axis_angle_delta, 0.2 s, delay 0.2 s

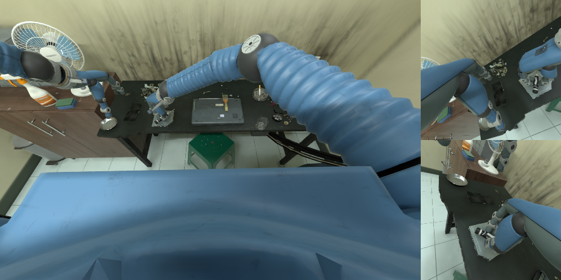R 694 304 786, 0 2 -100, 72 70 1, 18, tips 27 51 198, 42 95 199, 11 96 199, -19 69 90. L 652 501 955, 0 0 -100, -100 0 0, 146, tips 26 11 198, 42 -161 200, 11 -161 200, -18 -64 106. Camera 90 6 1487, 51 -1 -86, -2 -100 0

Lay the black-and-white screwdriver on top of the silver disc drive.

right position: 0.0 0.0 0.0; gripper: 1.8; thumb: 0.0 -0.1 0.0; index: 0.0 0.1 0.0; middle: 0.0 0.1 0.0; ring: 0.0 0.0 0.0
left position: 0.0 0.0 0.0; gripper: 14.6; thumb: 0.0 0.0 0.0; middle: 0.0 0.0 0.0; ring: 0.0 0.0 0.0
